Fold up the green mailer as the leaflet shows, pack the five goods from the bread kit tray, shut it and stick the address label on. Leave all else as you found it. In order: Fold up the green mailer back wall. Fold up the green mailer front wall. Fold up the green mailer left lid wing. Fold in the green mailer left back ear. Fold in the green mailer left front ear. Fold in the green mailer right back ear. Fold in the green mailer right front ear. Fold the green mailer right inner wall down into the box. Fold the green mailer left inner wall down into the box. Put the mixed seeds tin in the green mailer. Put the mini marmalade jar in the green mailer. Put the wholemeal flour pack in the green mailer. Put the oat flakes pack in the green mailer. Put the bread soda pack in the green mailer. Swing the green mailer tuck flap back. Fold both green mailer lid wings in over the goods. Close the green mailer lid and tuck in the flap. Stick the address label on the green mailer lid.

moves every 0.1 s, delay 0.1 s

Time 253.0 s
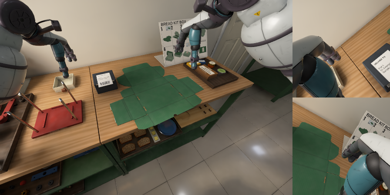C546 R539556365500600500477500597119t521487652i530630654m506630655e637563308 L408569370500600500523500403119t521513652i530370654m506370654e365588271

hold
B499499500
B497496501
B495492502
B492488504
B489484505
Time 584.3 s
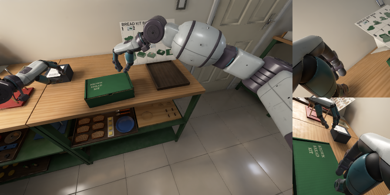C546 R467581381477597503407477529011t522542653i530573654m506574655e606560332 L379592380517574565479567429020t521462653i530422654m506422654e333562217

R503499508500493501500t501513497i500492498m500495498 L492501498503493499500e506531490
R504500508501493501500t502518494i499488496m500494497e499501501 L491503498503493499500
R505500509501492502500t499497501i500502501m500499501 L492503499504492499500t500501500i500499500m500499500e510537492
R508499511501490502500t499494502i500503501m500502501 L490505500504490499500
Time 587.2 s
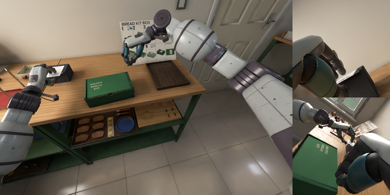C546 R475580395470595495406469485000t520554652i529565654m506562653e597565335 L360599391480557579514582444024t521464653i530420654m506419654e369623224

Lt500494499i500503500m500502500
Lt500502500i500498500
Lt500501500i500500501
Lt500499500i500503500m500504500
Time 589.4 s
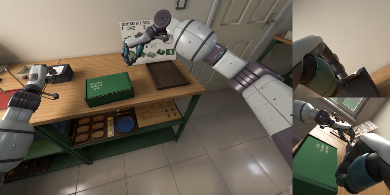C546 R475580395469595495406469485000t520554652i529565654m506562653e597565335 L359598393480557580514582445000t522451652i530433654m506432654e369622225

L499499500
L499496500
L500495500
L500494500
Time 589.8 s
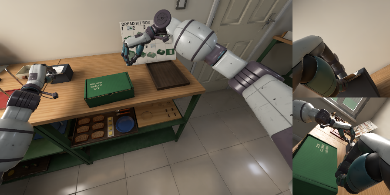C546 R475580395469595495406469485000t520554652i529565654m506562653e597565335 L359597393480557580514582445000t522451652i530434654m506433654e368622225

L500493500
L501492499
L501493499
L500494499501500500500
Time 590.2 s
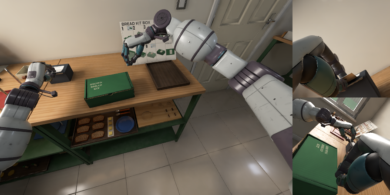C546 R475580395470595495406469485000t520554652i529565654m506562653e597565335 L359594393480557580514582445000t522451652i529435653m506434653e367621226

L499494500
L500494500502500500500
L500494500502500501500
L500495499502500501500
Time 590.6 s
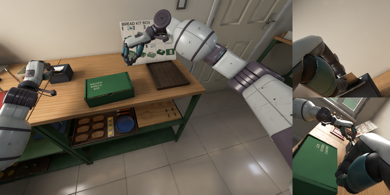C546 R475580395469595495406469485000t520554652i529565654m506562653e597565335 L359592393480555581514583446000t522451652i529435653m506434653e367620226

L500494499502500501500
L500494499503500500500
L501494500503500501500
L501494500503500501500
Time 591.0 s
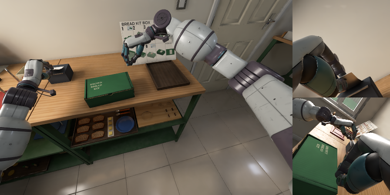C546 R475580395469595495406469485000t520554652i529565654m506562653e597565335 L359589392479553582513585449000t522451652i529435653m506434653e368622226

L500493500
L500494499502500500500
L500494498503500501500
L500496498
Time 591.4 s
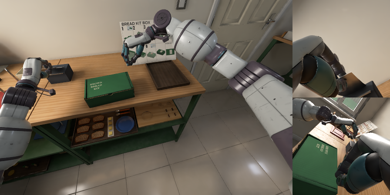C546 R475580395469595495406469485000t520554652i529565654m506562653e597565335 L359587392479550584512587452000t522451652i529435653m506434653e369623227

L500495498502500501500
L500494497502500500500
L501495497503500500500
L501495497
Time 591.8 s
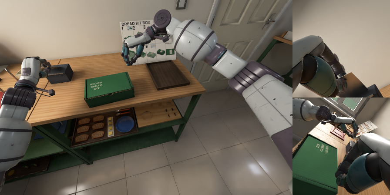C546 R475580395469595495406469485000t520554652i529565654m506562653e597565335 L359584391478546586512589455000t522451652i529435653m506434653e371625226

L501496497502500501500
L500495497502500501500
L501496497503500501500
L501495497
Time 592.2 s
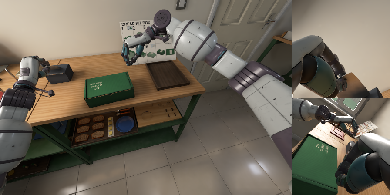C546 R475580395469595495406469485000t520554652i529565654m506562653e597565335 L360582390478544587510590458000t522451652i529435653m506434653e373626226

L501495497502500500500
L501495497502500500500
L501496498
L500498499501500501500
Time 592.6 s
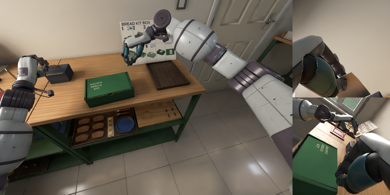C546 R475580395469595495406469485000t520554652i529565654m506562653e597565335 L360580389478542588510591460000t522451652i529435653m506434653e374627225

hold
L499500500
hold
hold
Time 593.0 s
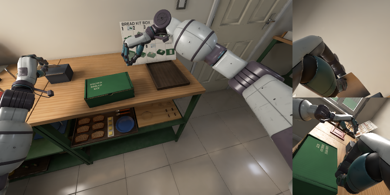C546 R475580395469595495406469485000t520554652i529565654m506562653e597565335 L360580389478541588510591460000t522451652i529435653m506434653e374627225

hold
hold
hold
L500500499
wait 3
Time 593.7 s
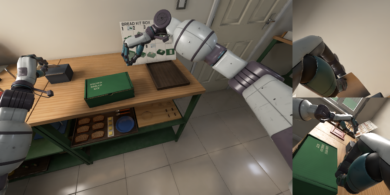C546 R475580395469595495406469485000t520554652i529565654m506562653e597565335 L360580389478541588510591460000t522451652i529435653m506434653e374627225

L501500500
hold
L504499499t502492498m500503499
L507498497
L514496495499499499500
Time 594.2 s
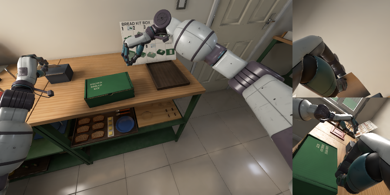C546 R475580395470595495406469485000t520554652i529565654m506562653e597565335 L361579388478541589510591460000t522451652i529435653m506434653e374627225

L520495494
L527494491498499499500
L530494488498499500500e505505497
L533491486498499500500
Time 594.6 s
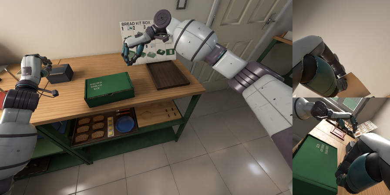C546 R475580395469595495406469485000t520554652i529565654m506562653e597565335 L371577384477543587511590458000t522451652i529435653m506434654e377630224

L534490485498499500500
L534491486497499499500
L534492487497498499500
L536494490
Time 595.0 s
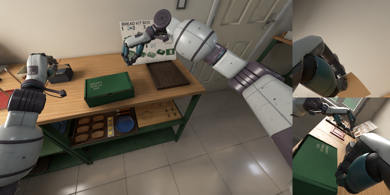C546 R475580395470595495406469485000t520554652i529565654m506562653e597565335 L384574379475546585513589456000t522451652i529435653m506434653e381633225

L538496492498499499500
L537499494e517509509
L537499495498499500500
L537501496498499500500
